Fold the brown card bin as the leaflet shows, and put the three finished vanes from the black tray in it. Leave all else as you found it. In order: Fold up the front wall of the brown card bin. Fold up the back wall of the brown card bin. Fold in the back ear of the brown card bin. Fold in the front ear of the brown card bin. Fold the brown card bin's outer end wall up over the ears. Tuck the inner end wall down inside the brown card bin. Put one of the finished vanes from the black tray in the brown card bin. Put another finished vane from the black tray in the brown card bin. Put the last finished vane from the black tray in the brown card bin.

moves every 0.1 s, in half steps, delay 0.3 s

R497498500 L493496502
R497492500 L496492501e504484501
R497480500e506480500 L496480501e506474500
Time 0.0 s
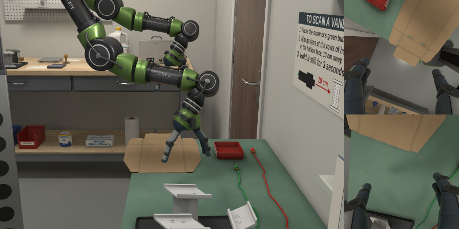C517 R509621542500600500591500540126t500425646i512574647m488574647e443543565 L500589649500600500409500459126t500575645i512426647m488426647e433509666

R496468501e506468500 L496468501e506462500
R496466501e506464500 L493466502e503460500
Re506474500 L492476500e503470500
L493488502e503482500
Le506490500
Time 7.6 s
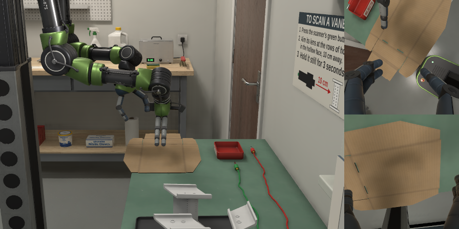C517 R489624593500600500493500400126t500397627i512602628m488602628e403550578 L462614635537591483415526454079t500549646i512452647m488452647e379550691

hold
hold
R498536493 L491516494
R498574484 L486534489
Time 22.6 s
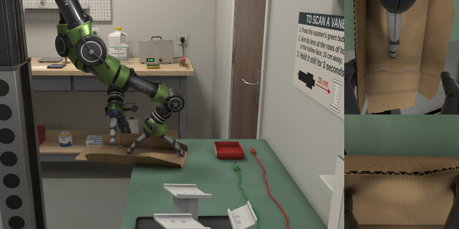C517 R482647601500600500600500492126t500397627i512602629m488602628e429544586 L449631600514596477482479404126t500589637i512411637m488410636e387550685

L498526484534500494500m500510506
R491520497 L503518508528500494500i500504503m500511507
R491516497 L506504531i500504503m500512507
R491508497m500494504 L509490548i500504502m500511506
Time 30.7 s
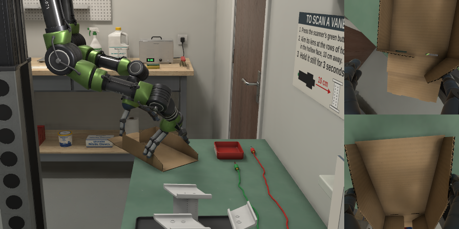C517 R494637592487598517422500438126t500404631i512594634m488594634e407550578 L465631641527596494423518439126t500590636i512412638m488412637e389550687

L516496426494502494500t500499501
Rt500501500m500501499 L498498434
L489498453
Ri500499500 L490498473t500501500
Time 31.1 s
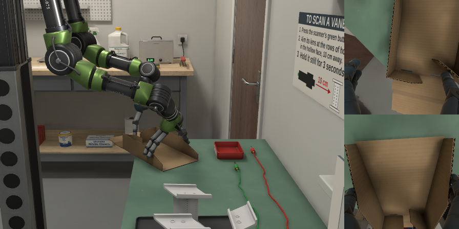C517 R494637592488598517422501438126t500403631i512595634m488594633e407550578 L479630632530595492423519439126t500589637i512412638m488412637e400549681

R499498501m500501499 L496494507497498503500
R499494501 L501490542499498510500t500501499
R497490500 L495476568497498517500t500501499
R497486500t500498499 L483460578495498523500
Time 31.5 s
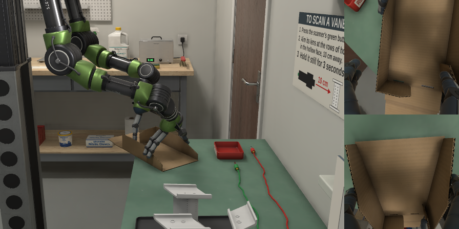C517 R494637592488598517422501438126t500405632i512595633m488594633e407550578 L479630623531595490423519439126t500588638i512412638m488412637e402548678

L478458565495500520500t500501499
R499492501m500502499 L484470540
Ri500501499 L490488516500500506500
Ri500501500
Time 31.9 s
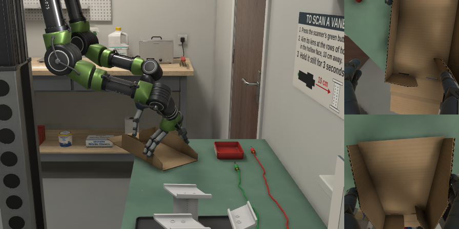C517 R494636592487598517422500438126t500405632i512594634m488594633e406550578 L478627631524597489422512438126t500589637i512412638m488412637e401548681

hold
Rm500499500
Rm500499501
hold
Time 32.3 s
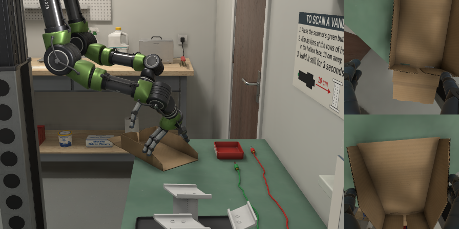C517 R494635592487598516422500438126t500403631i512594633m488596632e406550578 L476623636518598488422507438126t500589636i512412638m488412637e400549683

L494498503
R499500501
hold
hold
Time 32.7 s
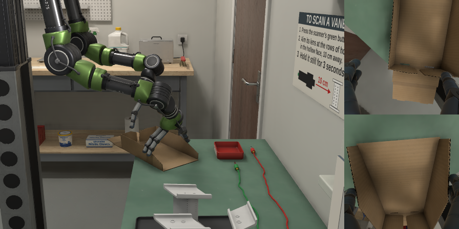C517 R494635592487598516422500438126t500403631i512595633m488596632e406550578 L476623636518598488422507438126t500589636i512412638m488412637e400549683

L494498503499498501500t500499501m500499500
Ri500499501m500498502 L475498517489482506500t500491506i500508506m500507506
R499502501 L450498535480464512500t500488508i500511508m500511508
Ri500498501m500497502 L431498548473452516500t500488507i500512507m500513508
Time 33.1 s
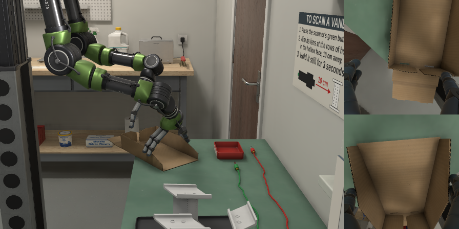C517 R494635592487598516422500438126t500403631i512595633m488597632e407550578 L475623636518598488422507438126t500589636i512412638m488412637e400549683

R497504503t500502502i500496502m500495503 L424496552471448519500t500488504i500514505m500515505
R496504501t500503502m500494503 L423498554469446520500t500488502i500514502m500515502
R497506500m500496503 L423500551469446520500t500488501i500511501m500511501
R497508500t500502501i500498501m500498501 L424508552469446520500t500488500i500512500m500512500
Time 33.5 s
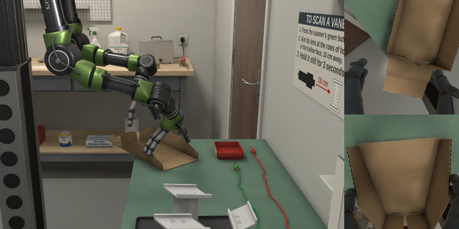C517 R494635592487598516422500438126t500403631i512596633m488597632e407550578 L469623641515597482433497426126t500579644i512421644m488421644e391550686

Ri500499501 L427516555471446519500t500489500i500512500m500512500
L432538562471444519500t500489500i500512500m500512500
R496506501m500499501 L437560567471446519500i500505500m500505500
Ri500499501 L440578573471446519500t500493500i500505500m500505500
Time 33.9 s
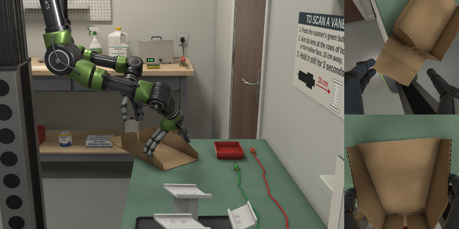C517 R494636592487598516422500438126t500403631i512594633m488596633e407550578 L456623649511594468461475412109t500563646i512437647m488437647e375550689

L442586574471446519500t500498500m500503500
L442588574472446520500t500495500i500504500m500504500
Ri500499501 L447590569473448519500t500484499i500513500m500512500
L465594544482464513500t500497500i500503500m500503500
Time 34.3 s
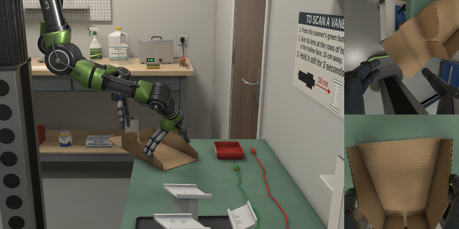C517 R494636592488598517422501438126t500403631i512595633m488596632e407550578 L444633662513588454498454411086t500552646i512448647m488449647e365549685

Rm500499501 L489592511t500503500i500499500m500499500
L514564480
L528526463503500503500
R496504499 L525476466506500503500
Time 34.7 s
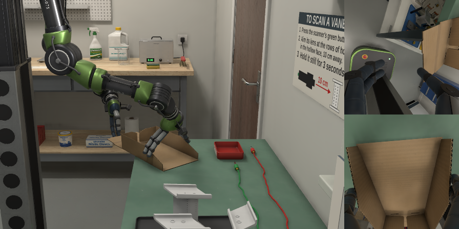C517 R494636592488598517422501438126t500403631i512596633m488596632e407550578 L437646671519582445525442422068t500542645i512456647m488456647e372549681

Ri500498501 L517438474509498503500
L511414480511496503500
L512408479511494503500t500503500
L515410470510490504500t500504500
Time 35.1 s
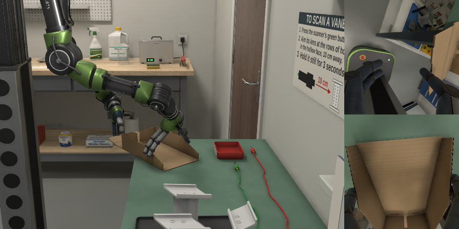C517 R495636592488598516422500438126t500404631i512596633m488597632e407550578 L441652667518582446528443422077t500547646i512452647m488452647e378550686

L521416464510486504500
L526424453510484504500t500504499
R496504501 L533434446510482504500t500504499
L537446436510482504500t500504499
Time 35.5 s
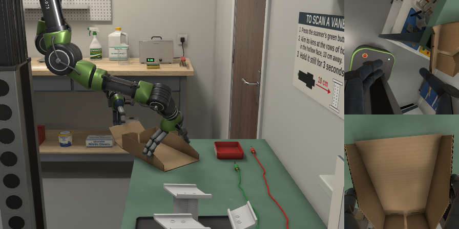C517 R494636592487598517422500438126t500404631i512595633m488597632e408550578 L442639664518586452531449420077t500547646i512452647m488452647e363548681

R496506501 L541458429511480505500
R496510501 L545470424511480505500t500502500
R496512501 L544480426511482505500
L533488446506486503500
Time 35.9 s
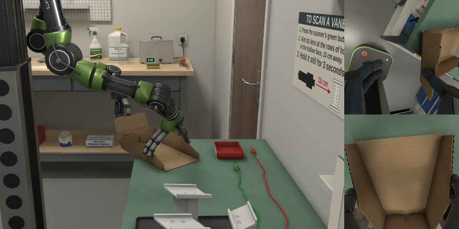C517 R494636592487598517422501438126t500404631i512595633m488597632e408549578 L449627654520590461542456420081t500550645i512452647m488452647e354546687

Lt500500501
hold
hold
hold
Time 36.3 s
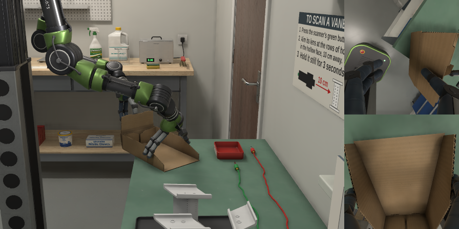C517 R495637592488598517422501438126t500404631i512596633m488597632e408549578 L455624643520593468551462423081t500551645i512452647m488452647e358547695

L511498480496496496500t500493500i500508500m500508500
L523494459489490492500t500489500i500512500m500512500
R494508500 L533496446480490486500t500489500i500512500m500512500
L533504446476490482500t500500499i500501500m500501500
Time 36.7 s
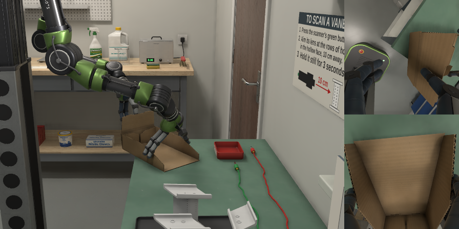C517 R494637592488598517422501438126t500404631i512596633m488597632e408549578 L456623642521592468551462423080t500550646i512452647m488452647e358547696

L535516450473494479500t500493498i500507499m500507499
L533524454474496481500t500485497i500514498m500514498
L529526461493500496500t500480495i500520496m500520496
L522524471514500511500t500505502i500499501m500499501
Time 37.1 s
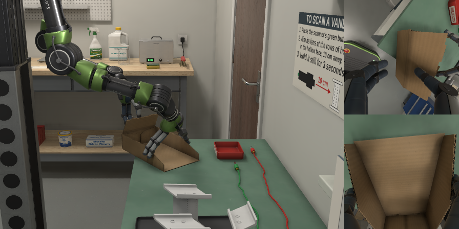C517 R495637592488598517422501438126t500404631i512596633m488597632e408549578 L461623634530586459552450431056t500536645i512462647m488462647e362547697

L515522479533500524500t500512504
L510520484537500528500t500517504i500490502m500490502
L508522489539500529500t500511502
L504530496542500532500t500507501
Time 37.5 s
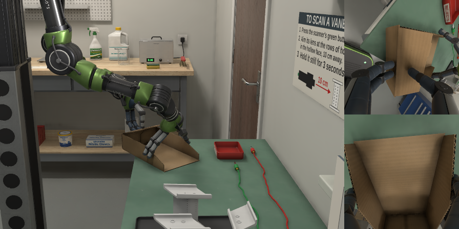C517 R495637592488598517422501438126t500404631i512596633m488598632e408549578 L466627628531585458552447432034t500525643i512474646m488474646e369549695

L501538501544500532500
L500542503546498533500t500501500
L499536504537498528500t500499500
L499524504524498518500t500497500
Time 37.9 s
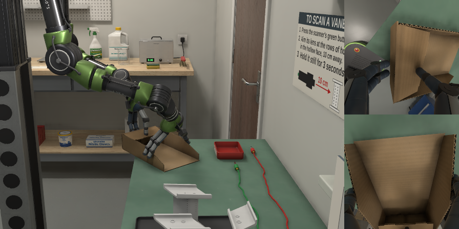C517 R494637592488598517422501438126t500404631i512596633m488598632e408549578 L467632626516596478558473423055t500540646i512467647m488467647e377550692

Lt500495500
Lt500495499
Lt500494499
Lt500494499
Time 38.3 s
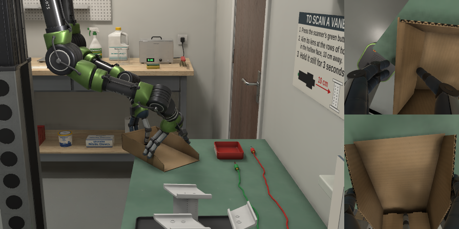C517 R495637592488598517422501438126t500404631i512596633m488598632e408549578 L466637627502600497561496421056t500540646i512467647m488467647e387550686

Lt500494499
Lt500493499
Lt500498500i500503500m500503500
R496504501 L496500504t500501500i500505500m500505500
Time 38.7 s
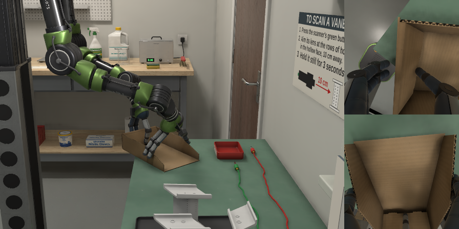C517 R495637592488598517422501438126t500404631i512596633m488598632e408550578 L466638627501600498561498421053t500537646i512467647m488467647e388550686

R496502501 L493500507501500501500t500501500i500505500m500505500
L492502509i500505500m500505500
R496502501 L492502509t500499500i500505500m500505500
L490502510t500499500i500505500m500505500
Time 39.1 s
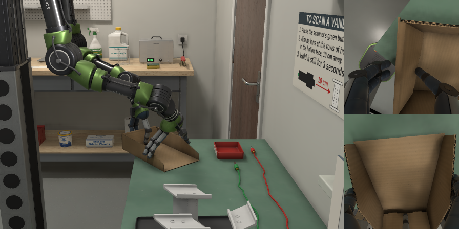C517 R494637592488598517422501438126t500404631i512596633m488598632e408550578 L466638627501600498561498421051t500538646i512470647m488470647e388550686

L490500510501500501500t500499500i500505500m500505500
L490500510t500499500i500505500m500505500
L492502511t500499500i500505500m500505500
Lt500499500i500505500m500505500
